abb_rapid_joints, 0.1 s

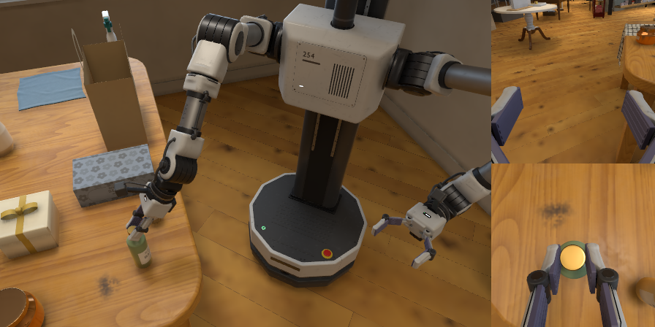R joints 120 -8 75 -56 -29 -84, 754 -273 149, 46 -41 -79, -67 -74 0, 24. L joints 130 48 127 119 -63 -24, 568 307 214, 88 -46 -7, -47 -88 -7, 96. Torso joints 616. Camera 1113 210 919, -64 -31 -71, -44 90 1
T_ROB_R: MoveAbsJ [119.5,-7.5,75.0,-56.4,-29.4,-83.8], vmax, fine, tool0;
T_ROB_R: g_MoveTo 24.3;
T_ROB_L: MoveAbsJ [130.4,48.2,127.0,119.2,-62.9,-23.5], vmax, fine, tool0;
T_ROB_L: g_MoveTo 96.0;
Set_torso [615.9];

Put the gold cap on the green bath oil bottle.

T_ROB_R: MoveAbsJ [119.5,-7.6,75.1,-56.9,-29.3,-83.3], vmax, fine, tool0;
T_ROB_R: g_MoveTo 0.0;
T_ROB_L: MoveAbsJ [130.5,48.3,127.1,119.2,-62.9,-23.6], vmax, fine, tool0;
